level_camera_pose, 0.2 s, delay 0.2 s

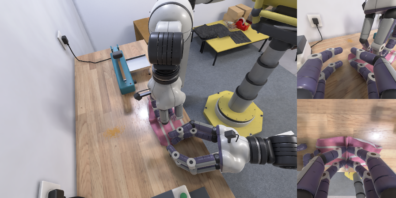R 27 574 344, 0 100 0, -34 0 94, 0, tips 29 -11 236, 29 14 235, -29 11 235, -29 -13 235. L 54 563 200, -95 24 18, 19 4 98, 28, tips 29 27 234, 29 -27 235, -29 -27 235, -29 27 235. Camera 1469, -7 79 60, 100 8 0
R507643336500600500466500594000t500500500i500500500m500500500r500500500 L513641300405524518519504598028t500500500i500500500m500500500r500500500

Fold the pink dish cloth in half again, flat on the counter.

R507643336500600500466500594034t500479499i500517499m500520500r500481500 L513641300405524518519505598028r500500501
